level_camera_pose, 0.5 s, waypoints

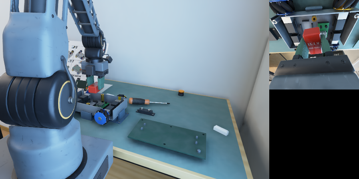R -155 241 673, 1 100 0, 96 -1 -27, 35. Base. Camera 362, 1 35 94, 100 -3 0
R461560418501600500596499473035 B500500500

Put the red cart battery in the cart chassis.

R454564418500600500593500462001
